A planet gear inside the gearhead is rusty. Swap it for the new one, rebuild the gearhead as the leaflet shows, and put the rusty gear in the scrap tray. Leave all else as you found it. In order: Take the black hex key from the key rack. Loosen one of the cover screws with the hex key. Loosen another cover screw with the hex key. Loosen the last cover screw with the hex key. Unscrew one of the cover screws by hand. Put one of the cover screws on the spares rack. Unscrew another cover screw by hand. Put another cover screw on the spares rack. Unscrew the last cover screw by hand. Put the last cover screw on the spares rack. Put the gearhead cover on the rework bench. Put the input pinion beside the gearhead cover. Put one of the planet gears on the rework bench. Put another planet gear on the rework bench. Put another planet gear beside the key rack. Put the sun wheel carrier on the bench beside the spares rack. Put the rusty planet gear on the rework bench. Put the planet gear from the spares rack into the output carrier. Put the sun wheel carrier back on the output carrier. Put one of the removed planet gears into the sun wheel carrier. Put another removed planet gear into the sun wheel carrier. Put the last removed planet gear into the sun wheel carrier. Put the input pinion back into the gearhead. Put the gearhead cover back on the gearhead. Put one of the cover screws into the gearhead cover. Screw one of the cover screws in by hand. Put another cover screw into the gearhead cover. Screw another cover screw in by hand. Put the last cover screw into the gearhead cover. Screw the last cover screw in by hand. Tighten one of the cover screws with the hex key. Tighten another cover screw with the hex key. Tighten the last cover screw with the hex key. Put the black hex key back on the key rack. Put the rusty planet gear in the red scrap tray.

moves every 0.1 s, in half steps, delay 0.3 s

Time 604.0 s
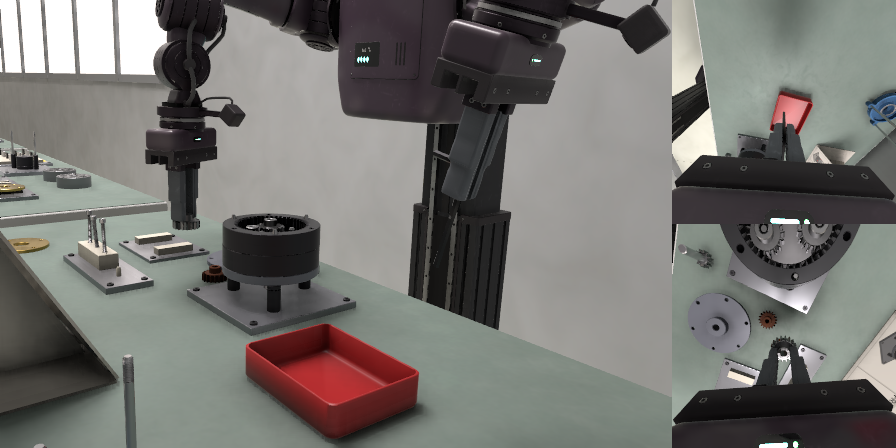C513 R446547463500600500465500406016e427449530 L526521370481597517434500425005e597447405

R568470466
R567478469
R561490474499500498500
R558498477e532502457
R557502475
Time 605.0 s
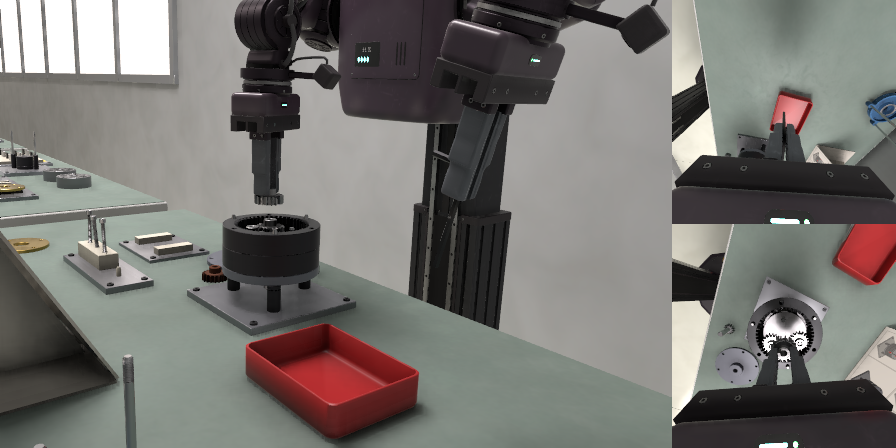C513 R478535447500600500465500406016e444442508 L526521370481597517434500425005e597447405

R501518504
R498512504
R500504503
hold
R502498503
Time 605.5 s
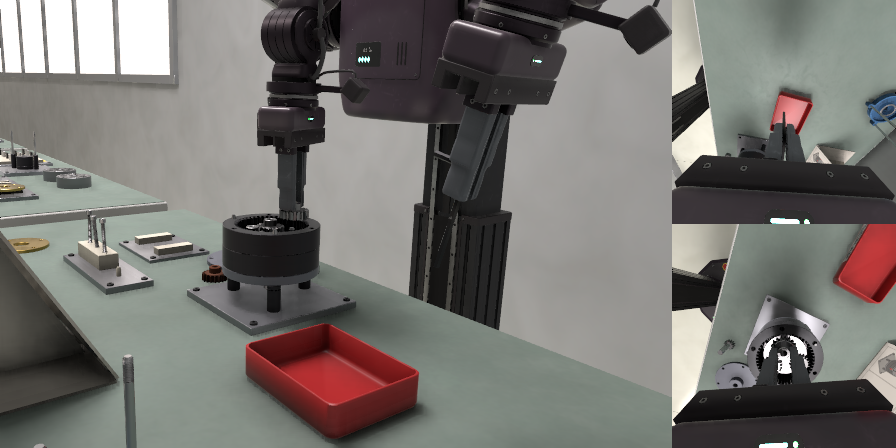C513 R487540443500600500465500406016e448446502 L526521370481597517434500425005e597447405

hold
hold
R498502504
R497504505
R499506506
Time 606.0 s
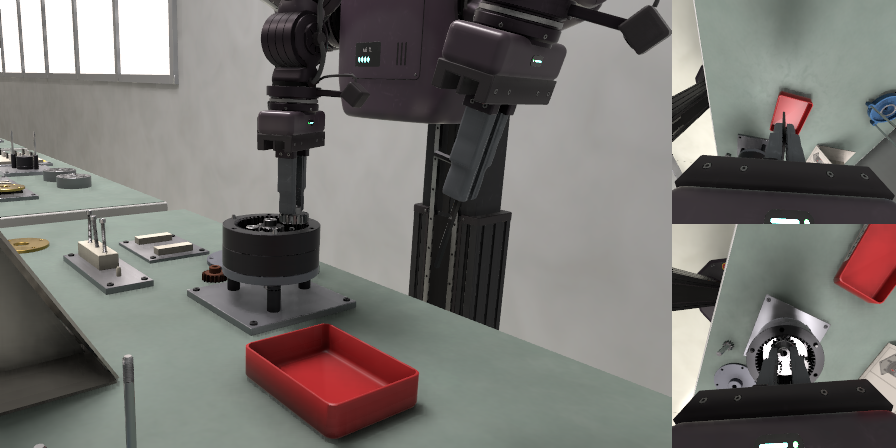C513 R487541443500600500465500406016e448446502 L526521370480597517434500425005e597447405

R501506504
R501506504
R500506503
R500508503
R500508503
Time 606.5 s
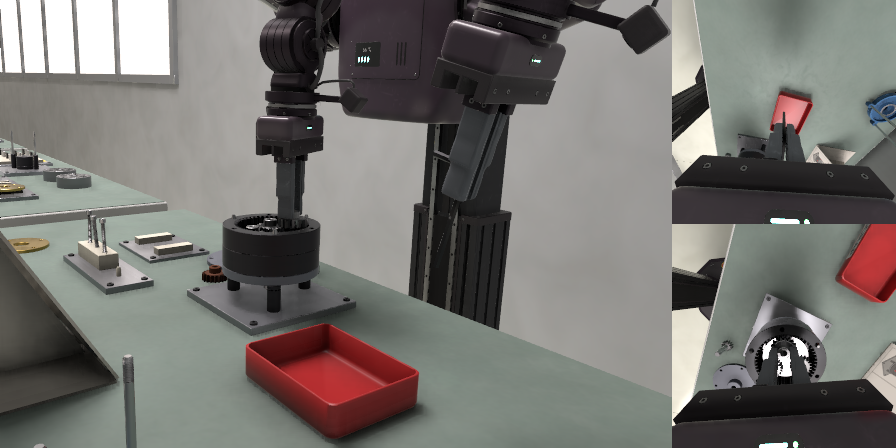C513 R486542444500600500465500406016e448447502 L526521370481597517434500425005e597447405

R502506503
R502506503
R502508503
R500508503
R500504503
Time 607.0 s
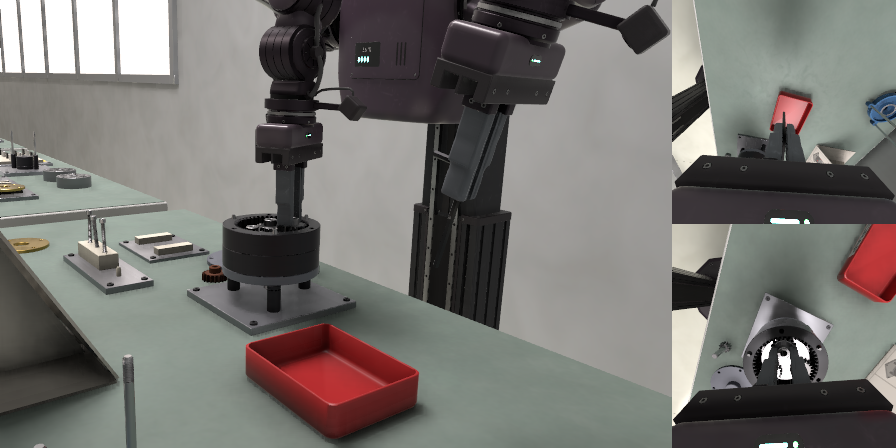C513 R486545444500600500465500406016e448448502 L526521370481597517434500425005e597447405

R500502503
R500502503
R500504503
hold
R502502503
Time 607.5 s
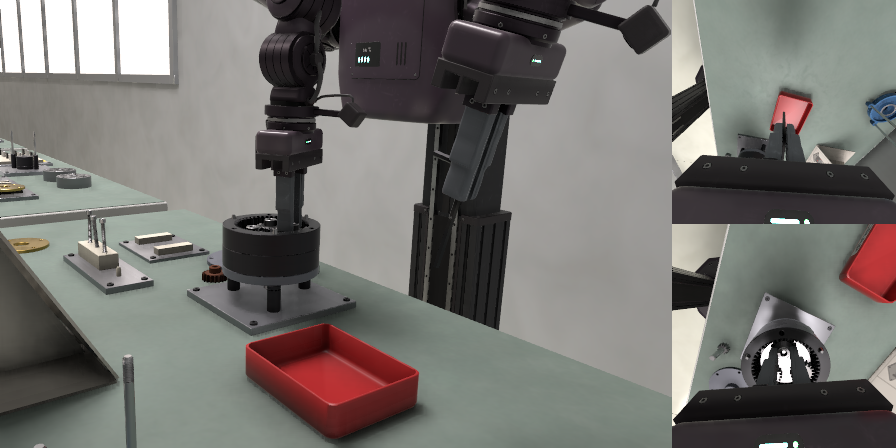C513 R486547444500600500465500406016e448449501 L526521370480597517434500425005e597447405

R502502503
R501504504e506498495
R501498504
hold
R500498503
